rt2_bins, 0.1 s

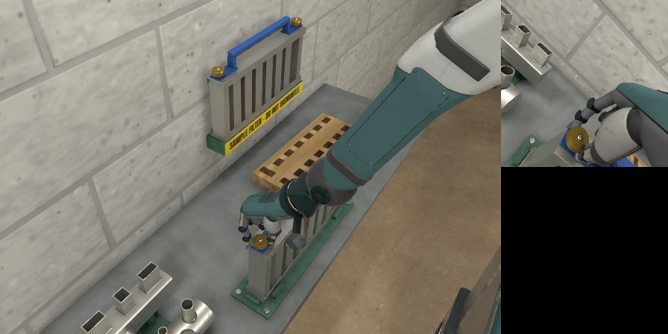R 71 -487 196, 0 0 -100, 0 -100 0, 4, tips 3 34 125, 28 61 126, 6 45 69. Base. Camera 500 -213 844, -61 -42 -67, -58 82 0

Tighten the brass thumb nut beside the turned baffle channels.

0 128 128 128 128 128 128 255 129 128 128 128 128 128 128 128 128 128 128 128
